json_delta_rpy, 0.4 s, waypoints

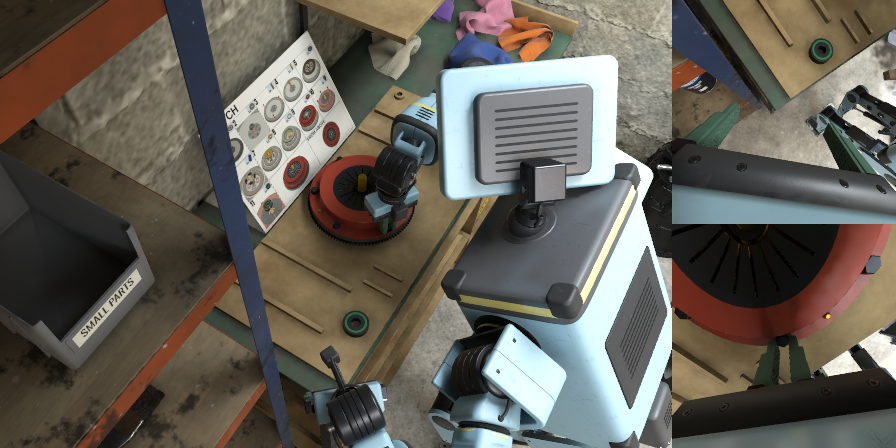R 427 -16 74, 0 1 -100, -49 -87 -1, 14. L 288 398 154, 33 -35 -88, -72 -70 0, 110. Base. Camera 89 724 1237, 31 -48 -82, -84 -55 0

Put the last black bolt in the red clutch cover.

{"right": {"position": {"x": 1.8, "y": 0.3, "z": -2.0}, "rotation": {"roll": -0.2, "pitch": -0.1, "yaw": -16.3}, "grip": 0.00}, "left": {"position": {"x": 0.1, "y": -0.2, "z": 0.0}}, "base": {"forward": 0.2, "left": -0.6, "turn_left": 0.0}}
